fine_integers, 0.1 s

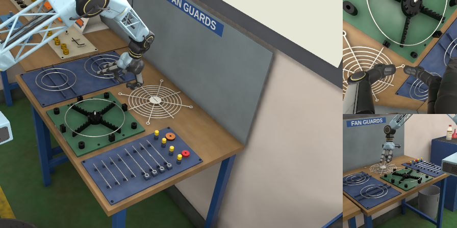R 772 65 115, -13 22 -97, -44 86 25, 17, tips 0 -21 158, 30 123 158, 0 19 160, -30 123 158. Camera -142 -1101 1164, 57 53 -63, 74 -67 11
77248,6497,11548,7143,-29589,-3749,1705,0,-2150,15769,3034,12314,15846,0,1885,15992,-3034,12315,15846

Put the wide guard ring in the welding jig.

81934,12329,11471,6811,-29788,-3854,1735,0,-2161,15770,3034,12440,15766,0,1897,15985,-3034,12440,15766
